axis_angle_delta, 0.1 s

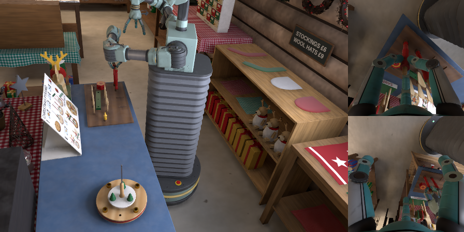R 334 -390 339, 0 0 -100, 0 100 0, 142, tips 0 -82 147, 71 41 147, -71 41 147. L 440 -138 164, -1 0 -100, -100 8 1, 12, tips 0 12 146, 13 -7 146, -13 -8 146. Base. Camera 124 1620 1066, -6 -81 -59, -99 0 10

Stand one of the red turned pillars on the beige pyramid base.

right position: 0.0 0.0 0.0; rotation: -1.00 -0.04 -0.03 0.1; index: 0.0 0.0 0.0; middle: 0.0 0.0 0.0
left position: 0.0 0.0 1.9; gripper: 2.8; thumb: 0.0 -2.8 -2.0; index: -3.6 2.0 -3.2; middle: 3.4 2.0 -3.0
base: 0.0 0.0 0.0
